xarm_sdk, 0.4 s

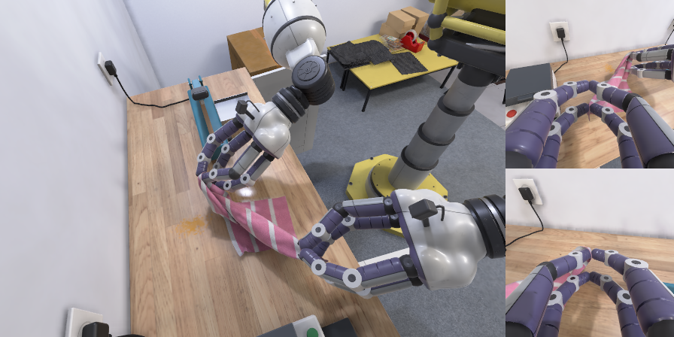R 1023 -236 947, 85 -17 -49, -20 -98 0, 0, tips 30 -8 235, 29 15 235, -29 8 235, -29 -10 235. L 989 75 991, 66 -59 -46, -67 -74 0, 0, tips 29 7 235, 29 -11 235, -29 -12 235, -29 12 235. Camera 1152 144 1469, -34 -51 -79, -76 64 -8
right.set_servo_cartesian([1023.0, -235.8, 947.0, -179.8, -60.3, -11.7])
right.set_gripper_position(0)
right.move_thumb(29.6, -7.8, 235.0)
right.move_index(29.5, 15.2, 235.3)
right.move_middle(-29.5, 8.4, 235.4)
right.move_ring(-29.5, -10.0, 235.3)
left.set_servo_cartesian([988.9, 75.4, 990.5, 179.6, -62.3, -41.6])
left.set_gripper_position(0)
left.move_thumb(29.5, 7.1, 234.6)
left.move_index(29.5, -11.3, 235.1)
left.move_middle(-29.5, -12.4, 235.3)
left.move_ring(-29.5, 12.1, 235.2)

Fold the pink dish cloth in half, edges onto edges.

right.set_servo_cartesian([1023.0, -235.8, 943.5, -179.8, -60.4, -11.7])
right.set_gripper_position(1)
right.move_thumb(29.5, 21.9, 218.7)
right.move_index(29.5, -28.4, 211.6)
right.move_middle(-29.5, -34.6, 209.7)
right.move_ring(-29.5, 32.8, 210.5)
left.move_thumb(29.4, -21.2, 218.9)
left.move_index(29.5, 30.6, 211.2)
left.move_middle(-29.5, 31.0, 210.7)
left.move_ring(-29.5, -30.1, 211.1)
